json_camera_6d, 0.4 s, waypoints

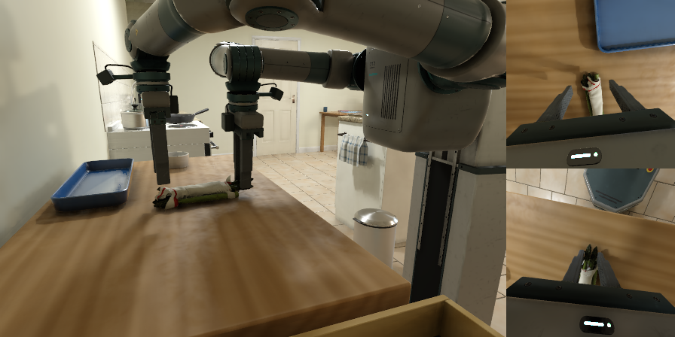R -25 25 709, -2 93 37, 35 36 -87, 33. L -195 8 636, 2 97 25, -36 -22 91, 90. Base. Camera 235, -2 -97 -24
{"right": {"position": [-0.025, 0.025, 0.709], "rotation": [0.936, -0.115, 0.331, 0.350, 0.356, -0.866], "gripper": 0.033}, "left": {"position": [-0.195, 0.008, 0.636], "rotation": [-0.934, 0.105, -0.342, -0.357, -0.224, 0.907], "gripper": 0.090}, "base": [0.000, 0.000, 0.000]}

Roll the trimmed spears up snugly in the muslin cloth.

{"right": {"position": [-0.017, 0.023, 0.713], "rotation": [0.936, -0.115, 0.331, 0.350, 0.356, -0.866], "gripper": 0.031}, "left": {"position": [-0.195, 0.008, 0.637], "rotation": [-0.934, 0.104, -0.342, -0.357, -0.224, 0.907], "gripper": 0.090}, "base": [0.000, 0.000, 0.000]}
